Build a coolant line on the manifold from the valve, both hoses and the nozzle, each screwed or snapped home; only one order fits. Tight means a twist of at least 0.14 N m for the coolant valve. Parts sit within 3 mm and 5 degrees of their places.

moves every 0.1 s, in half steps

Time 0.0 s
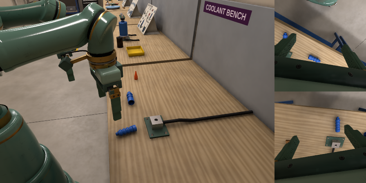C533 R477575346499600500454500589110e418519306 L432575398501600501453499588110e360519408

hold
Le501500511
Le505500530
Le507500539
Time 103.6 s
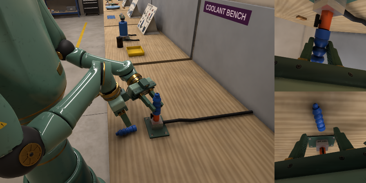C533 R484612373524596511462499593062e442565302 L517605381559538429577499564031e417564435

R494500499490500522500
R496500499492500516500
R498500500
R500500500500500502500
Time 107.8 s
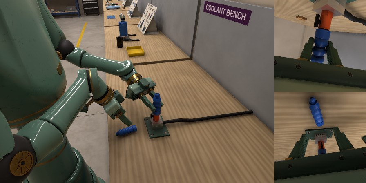C533 R485612374545587519463499593062e441565296 L517605381559538429577499564031e417564435

R500500498497500505500
R499500498495500513500
R497502497491500520500
R497502497489500526500
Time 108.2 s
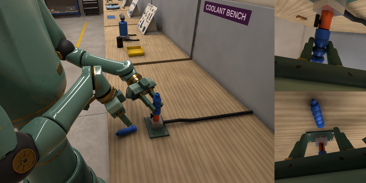C533 R485612374539591516463499593062e441565298 L517605381559538429577499564031e417564435

R495502497489498528500
R495502497489498526500
R497500497490500522500
R499500498492500516500
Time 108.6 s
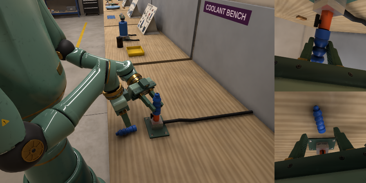C533 R484612373518598508462499592062e442565305 L517605381559538429577499564031e417564435

R498500500
hold
hold
hold
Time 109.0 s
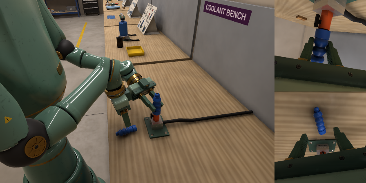C533 R484612373515599506462500592062e443565307 L517605381559538429577499564031e417564435

R502500500503500495500
R502498500505500487500
R504498501509502480500e500500469
R506498501511502474500
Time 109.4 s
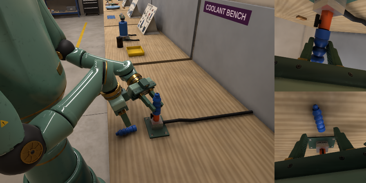C533 R484612374526596511463499593062e442565303 L517605381559538429577499564031e417564435

R508496502513500472500
R506496501513500474500
R504498501510500478500
R502498500506500485500
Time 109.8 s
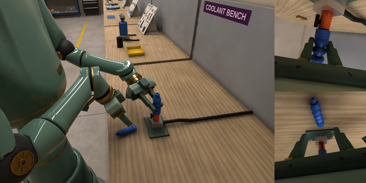C533 R485612374543589518462499593062e441565296 L517605381559538429577499564031e417564435

R500498500504500493500
R500500500
hold
hold
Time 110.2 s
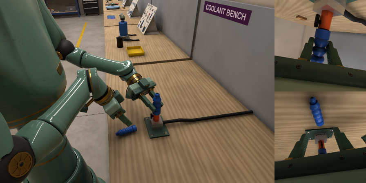C533 R485612374545587519463499593062e440565295 L517605381559538429577499564031e417564435

R500500500497500505500
R499502498495500513500
R497502497491500520500
R496502499489498526500
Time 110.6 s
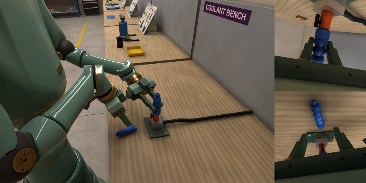C533 R484612374534593515462499593062e441565298 L517605381559538429577499564031e417564435

R496502499489498528500
R495502497487500526500e512500534
R497500497490500522500
R499500498494500517500
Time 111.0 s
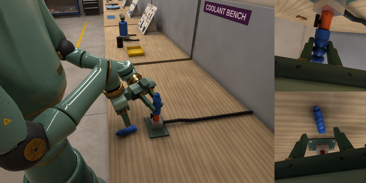C533 R484612373517598508462499592062e443565305 L517605381559538429577499564031e417564435

hold
hold
R502500500501500494500
R504500501505500487500
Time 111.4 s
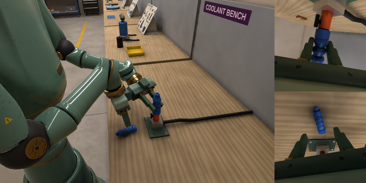C533 R484612374518598508462499592062e443565306 L517605381559538429577499564031e417564435

R504498501510500478500
R504498501511500474500
R504498501511500472500
R504496501511500474500
